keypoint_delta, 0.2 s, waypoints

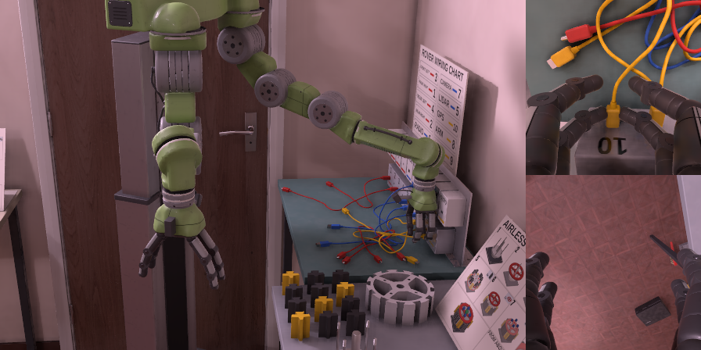R -153 654 1141, 0 100 0, 96 0 -29, 126, tips 18 -74 147, 18 74 147, -18 74 147, -18 -74 147. L 461 866 1735, 0 100 0, -9 0 100, 25, tips 19 22 146, 18 -18 147, -18 -13 144, -18 13 144. Base. Camera 918, 0 37 93, 100 -1 0

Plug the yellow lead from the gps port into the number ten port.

R499500500501500500501500500 L499498499502501497501501505t499499501i500500500m500520489r500479489 B500500500
